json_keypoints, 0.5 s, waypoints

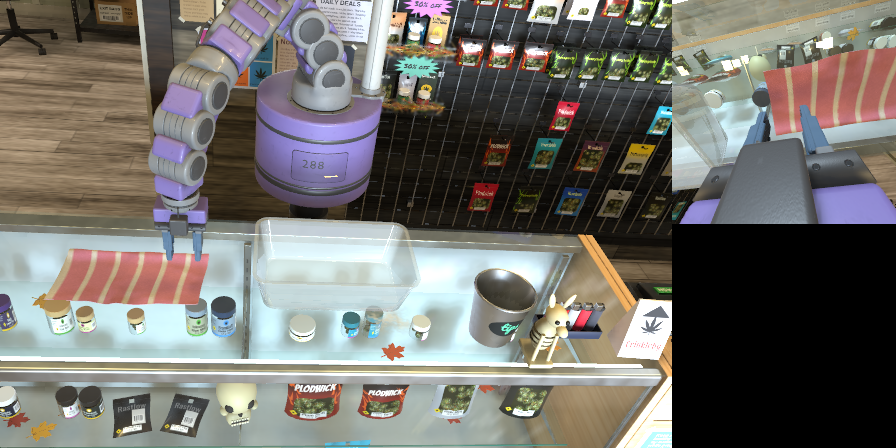R 542 -302 100, 1 0 -100, -1 -100 0, 44. Base. Camera 1440 -155 884, -78 13 -61, 8 99 11
{"arm": {"points": [540.9, -302.1, 219.9, 542.9, -269.7, 100.0, 542.0, -334.1, 99.9]}, "base": [0.0, 0.0, 0.000]}

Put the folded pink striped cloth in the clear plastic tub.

{"arm": {"points": [533.7, -306.0, 135.4, 534.8, -273.9, 15.4, 534.0, -338.3, 15.4]}}
